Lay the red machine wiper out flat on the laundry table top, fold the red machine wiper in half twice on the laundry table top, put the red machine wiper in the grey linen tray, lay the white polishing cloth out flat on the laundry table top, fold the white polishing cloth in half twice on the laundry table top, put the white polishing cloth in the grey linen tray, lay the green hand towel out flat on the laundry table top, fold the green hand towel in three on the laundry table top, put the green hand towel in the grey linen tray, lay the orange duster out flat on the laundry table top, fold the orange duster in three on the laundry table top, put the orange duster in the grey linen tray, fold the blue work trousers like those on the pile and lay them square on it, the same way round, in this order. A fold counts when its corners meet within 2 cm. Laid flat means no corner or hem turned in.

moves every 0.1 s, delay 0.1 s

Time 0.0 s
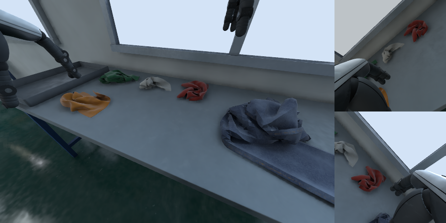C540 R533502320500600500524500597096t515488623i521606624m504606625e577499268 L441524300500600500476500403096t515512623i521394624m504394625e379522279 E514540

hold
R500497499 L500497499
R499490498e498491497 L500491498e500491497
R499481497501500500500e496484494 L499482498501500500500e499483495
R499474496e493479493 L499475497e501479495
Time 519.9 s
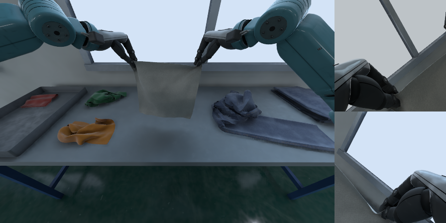C540 R529531359465588531472458586000t513544624i522548625m505550625e603539288 L468531359536588532472542414000t515457625i522450626m505452626e390517277 E500540

hold
R500505518503500501500 L500504518502500500500
R501510537505500502500 L500507536505500499500
R501514547505499502500 L499512546506500498500
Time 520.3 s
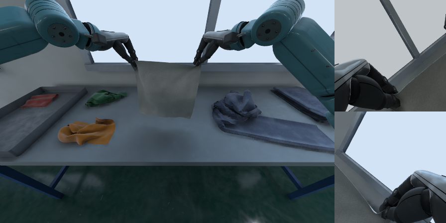C540 R529532364464587534472456585000t513544624i522548625m505550625e602539289 L468532364536587533472544415000t515457625i522450626m505452626e391518279 E500540

R501512544506500501500 L499512544506500498500e517510517
R500510534506500501500e487505507 L499511534505500498500e515508514
R501511525505500501500 L499511526505500499500
R500511521504500501500 L500512522504499499500
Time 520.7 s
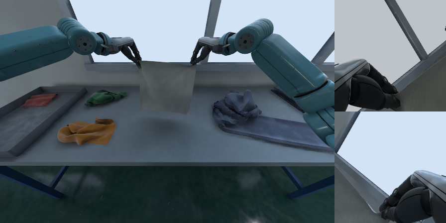C540 R529537381462584539473449582000t513544624i522548625m505550625e596543292 L468537380539584539473551418000t515457625i522450626m505452626e397522285 E500540

R499513517504500501500 L500513518504499499500
R499514503 L500514504
R499515487 L500515489
R499514479 L500514480
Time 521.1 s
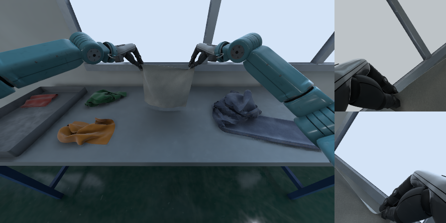C540 R528543383461582543473446580000t513544624i522548625m505550625e595547292 L468543383539581543474555420000t514457625i522450626m505452626e398527287 E500540

R500514478 L500515478
R501514478 L499516478
R501514476500500501500 L500515477
R501515476 L500514477e486508489
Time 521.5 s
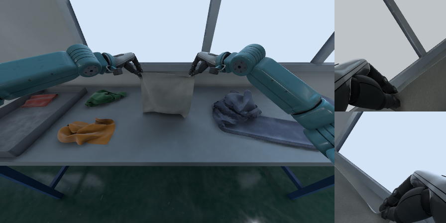C540 R529549374460581543474445579000t513544624i522548625m505550625e602553287 L468550374539581544475555420000t514457625i522450626m505452626e392531283 E500540

R500515476501500500500 L500515477501500500500e486509489
R500514477 L500515477
R501516477e514509486 L500516476
R501519474501499501500e515511483 L500518474501501499500
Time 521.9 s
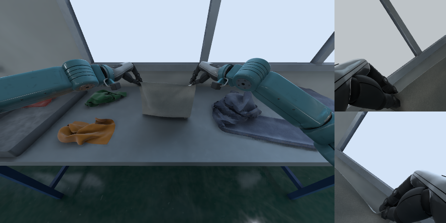C540 R529554365461581544474444579000t513544624i522548625m505550625e606557283 L468555366539581545475556421000t514457625i522450626m505452626e387535279 E500540

R500524470503499501500e516516480 L500525470503501499500
R500529468503500501500 L499529470503500499500
R500529468503500501500 L499528471503500499500
R500529467503500501500 L500527470503500499500
